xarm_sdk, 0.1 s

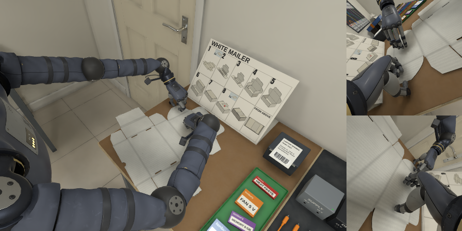R 640 -53 820, 27 2 -96, 0 100 2, 72, tips 14 2 124, 20 88 125, 4 89 126, -12 90 122, -28 91 108. L 666 116 800, 1 -12 -99, -17 98 -12, 16, tips 15 -24 106, 18 -66 104, 6 -43 71, -10 -40 64, -21 -39 57. Base. Camera 244 -478 1569, 37 55 -75, 83 -55 1
right.set_servo_cartesian([639.9, -53.3, 819.8, 178.7, 15.7, 179.5])
right.set_gripper_position(634)
right.move_thumb(14.4, 1.9, 124.4)
right.move_index(20.5, 87.6, 125.2)
right.move_middle(4.1, 89.4, 125.5)
right.move_ring(-12.4, 90.1, 121.6)
right.move_little(-28.0, 91.2, 108.0)
left.set_servo_cartesian([666.4, 116.4, 800.3, -173.2, -0.5, -170.5])
left.set_gripper_position(140)
left.move_thumb(15.2, -23.8, 106.2)
left.move_index(17.8, -65.9, 104.4)
left.move_middle(6.1, -43.4, 71.2)
left.move_ring(-9.6, -40.1, 63.6)
left.move_little(-21.1, -39.0, 57.3)
base.move(0.0, 0.0, 0.0)

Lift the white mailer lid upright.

right.set_servo_cartesian([640.3, -55.7, 805.5, 178.6, 15.0, 179.7])
right.set_gripper_position(605)
right.move_thumb(16.4, 6.9, 124.4)
right.move_index(22.5, 90.6, 125.2)
right.move_middle(4.1, 89.4, 125.6)
right.move_ring(-12.4, 90.3, 121.6)
right.move_little(-28.0, 91.3, 107.9)
left.set_servo_cartesian([667.9, 98.6, 798.2, -173.0, -0.8, -170.6])
left.set_gripper_position(295)
left.move_thumb(16.2, -10.8, 106.2)
left.move_index(16.1, -78.8, 107.9)
left.move_middle(6.1, -43.4, 74.2)
left.move_ring(-9.6, -40.2, 66.1)
left.move_little(-21.2, -39.1, 59.7)
